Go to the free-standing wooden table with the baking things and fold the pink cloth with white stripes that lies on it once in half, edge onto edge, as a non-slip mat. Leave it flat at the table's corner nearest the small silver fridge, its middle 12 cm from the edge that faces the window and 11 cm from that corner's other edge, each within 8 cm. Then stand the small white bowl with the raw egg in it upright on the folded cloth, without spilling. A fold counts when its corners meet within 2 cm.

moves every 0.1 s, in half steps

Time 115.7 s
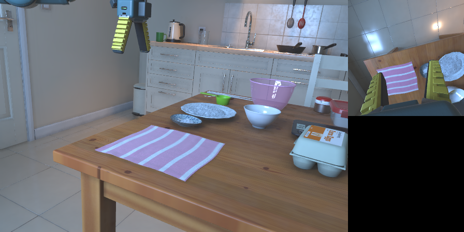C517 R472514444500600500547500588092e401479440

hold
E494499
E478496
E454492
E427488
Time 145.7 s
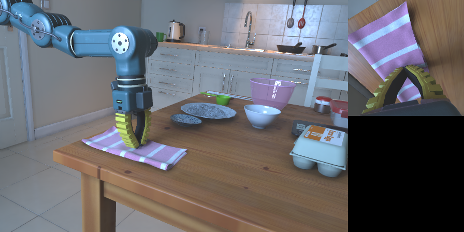C517 R482563399510599495561498579000e416503446

R496482502
R498464505501502502510
R518452516503506497507
R540454530507510492512
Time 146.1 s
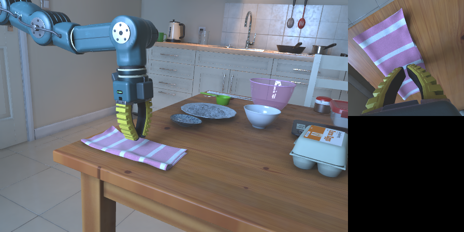C517 R483557401511599496563497578011e416501447

R560456543510514489500
R574460554513518485514
R579462561515520484500
R580462560515520484507
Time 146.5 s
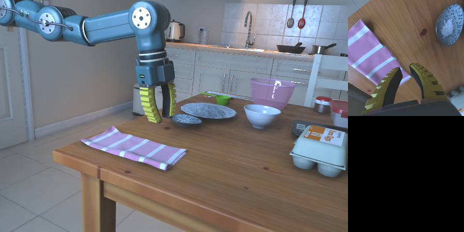C517 R496549410519598502570485570022e422498448

R580464558515520484500
R580470560517520484500
R581480562516522482500
R583486561516522482500
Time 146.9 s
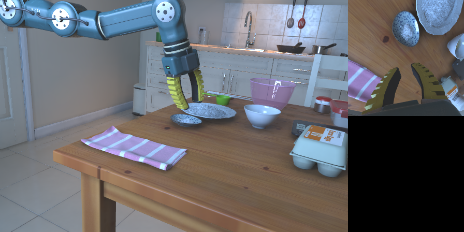C517 R516541425533594509578467553030e429495450

R581494562516522482500
R583498561514522483500
R584502563514522483500
R586502562515522480500
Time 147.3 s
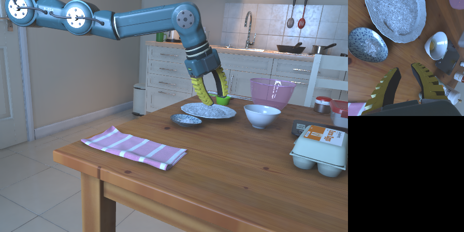C517 R535541439546588513581453535030e437493454

R580502558513520481500
R570502551512518483500
R556500540511514486500
R539500528507510490500
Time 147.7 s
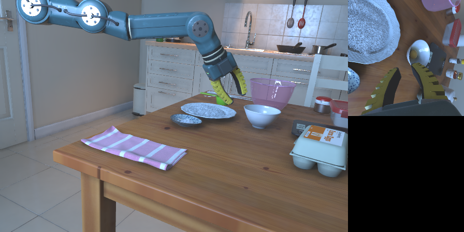C517 R550541450557581514579441519030e444491458

R519502513504506494500
R506502504
hold
hold
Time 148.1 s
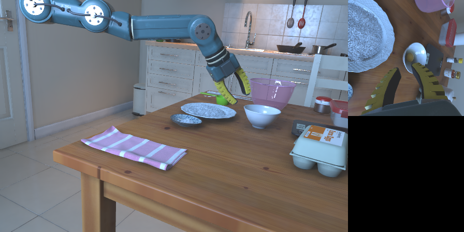C517 R553541452559579514578439516030e445491459

R511516499497500499500
R521532502
R524536504499500498500
R521534503
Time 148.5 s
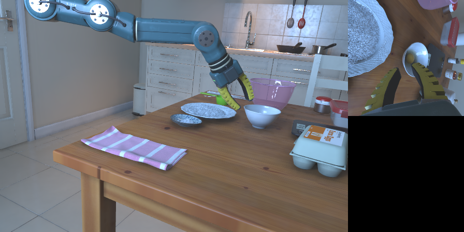C517 R557546453560579513577439517030e449490459

R519536502499500498500
R517532503
R515528504
R510522502
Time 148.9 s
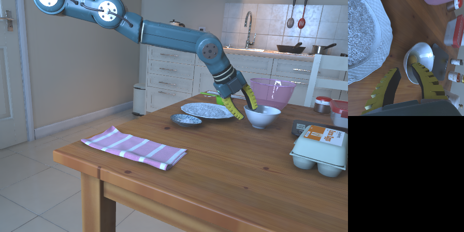C517 R560554453560579513577438517030e455487460

R507512501
hold
R500500500
R500498500500500500470
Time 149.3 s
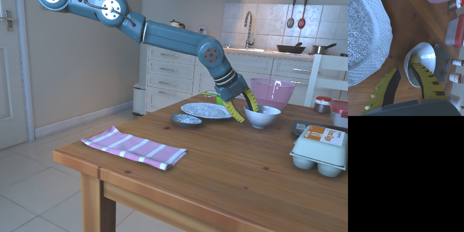C517 R561555454561579513577438517030e456486460

hold
hold
hold
hold
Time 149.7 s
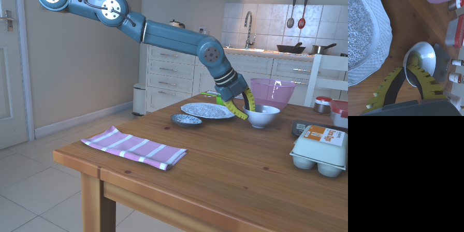C517 R561555454560579513577438517002e456486460

hold
R500502500
hold
hold
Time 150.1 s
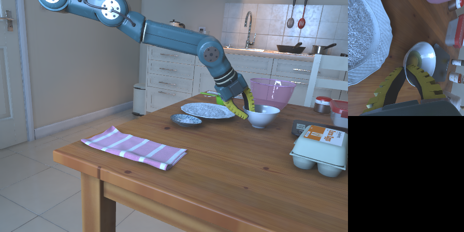C517 R561555454560579513577438517001e456486460

hold
R500486500499500498500
R500470500501500493500
R503456501502500490500
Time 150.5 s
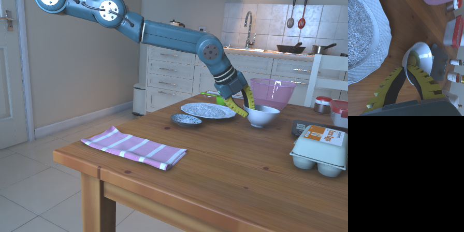C517 R561553454561578513576438517001e454488460

R503452501502502490500
R503464501
R500486500501500497500
hold
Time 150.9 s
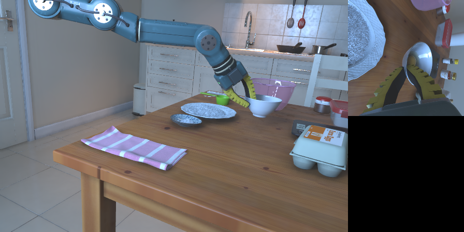C517 R561545454565575513573434516001e451489460

hold
hold
hold
R503500501
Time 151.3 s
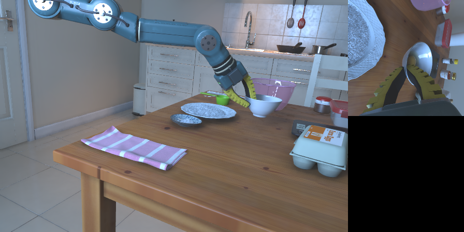C517 R561545454565575514573433516001e451489460

hold
hold
hold
R483492488
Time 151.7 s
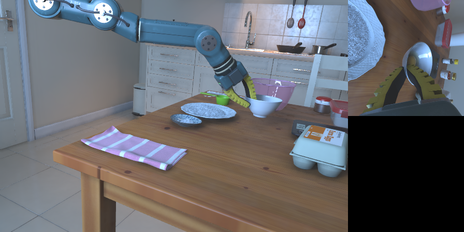C517 R561545454565575514573433516001e451489460

R465486477
R447486467
R439484460
R430488453
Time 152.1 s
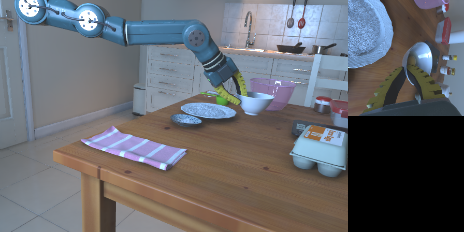C517 R551542447565574513573433516001e440496457

R425496451
R424500449
R424500449
R422500450
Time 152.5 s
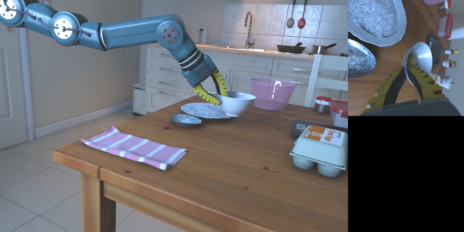C517 R534541436566574513573433516001e425502454

R422502450
R424502449
R423502448
R421502448
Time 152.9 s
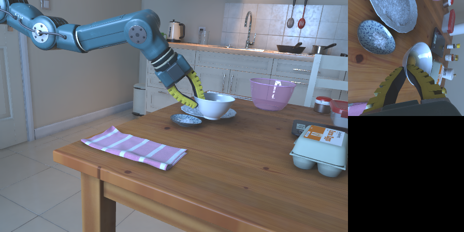C517 R517542425565574513573433516001e412505452

R422502450
R422502450
R422502450
R422502450502498499500
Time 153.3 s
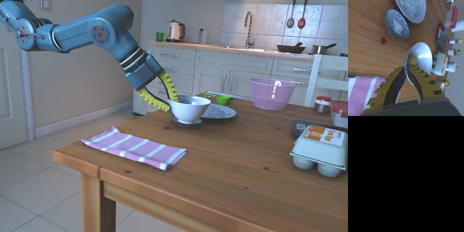C517 R499542415565574513573433516001e401507452

R421502448
R423500448
R424502449
R431508455
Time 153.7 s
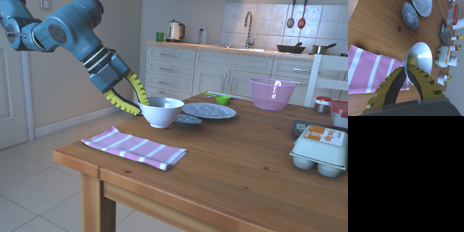C517 R484542405566574515572433516001e395507453

R440514461
R456528472
R471538480
R483536488
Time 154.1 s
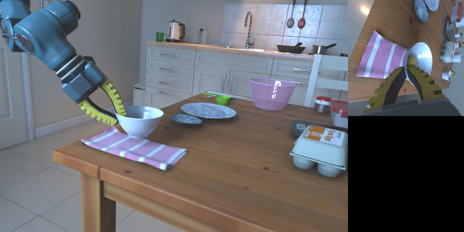C517 R472547397565574515572433516001e394508453

R490532493
R495524498
R498518501
R500510500
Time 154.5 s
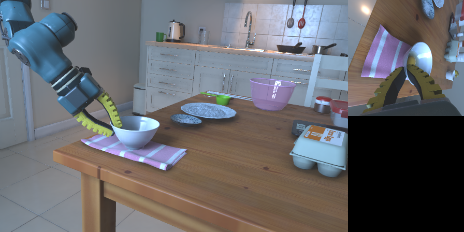C517 R470554396565574515573433516001e393510453

hold
hold
hold
hold
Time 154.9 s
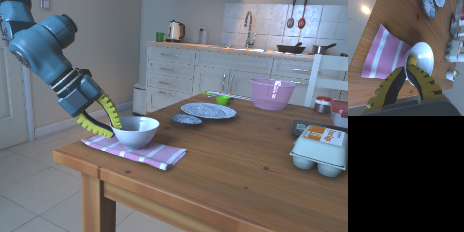C517 R471554396565574515573433516001e393510453

R500500500500500500524
hold
hold
hold
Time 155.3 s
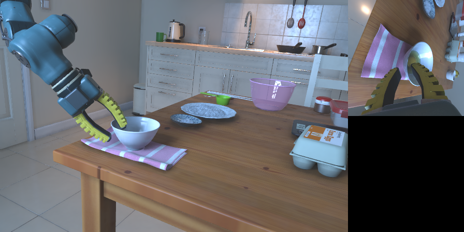C517 R471554396565574515573433516031e393510453

R498498501
R490484498
R482466495
R475452494
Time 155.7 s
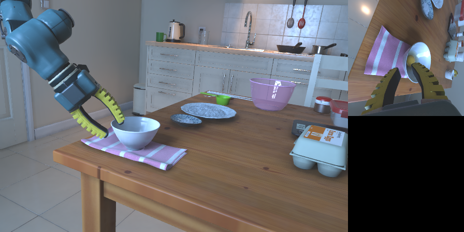C517 R469552396566574515572433516031e393509453

R471444494499500503526
R464434493498500510500
R458426491495500518540
R454424491497500521533
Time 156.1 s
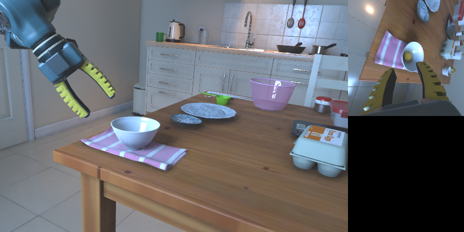C517 R461536394561579512577438517060e392506454

R456426490497500521532
R463440491497500517500
R472456493497500512500e510490484
R486478498
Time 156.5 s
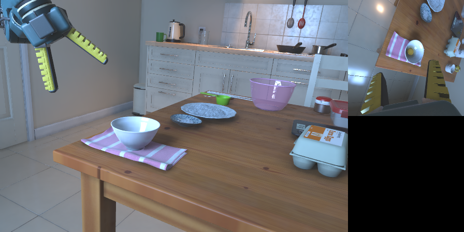C517 R452523392551586510584449518092e394502451

R497492499
R500500500501500502500
R500500500
hold
